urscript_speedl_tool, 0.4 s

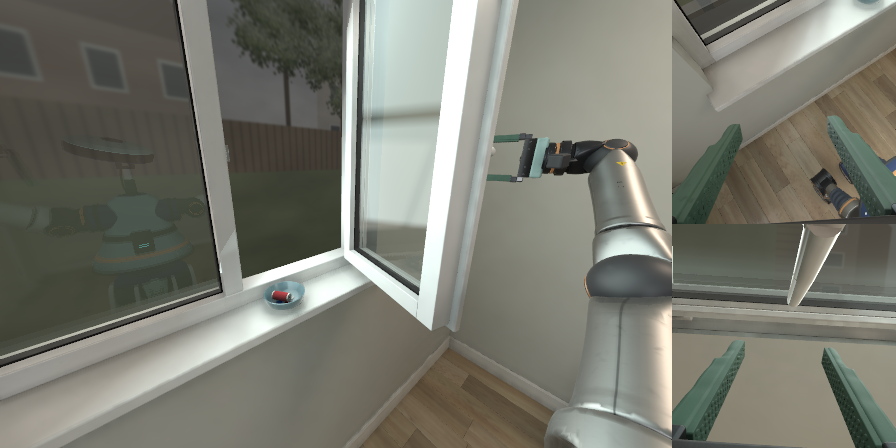R 337 -3 583, -80 0 61, 2 -100 2, 72. L -395 64 2, -7 81 58, 98 -5 18, 80. Camera 422, 0 27 96, 100 0 0

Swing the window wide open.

speedl(in_tool([-0.019, -0.004, -0.013, 0.00, -0.05, 0.00]), a=5) # right
rq_move(24) # right
speedl(in_tool([0.000, 0.000, 0.000, 0.00, 0.00, 0.00]), a=5) # left
rq_move(0) # left
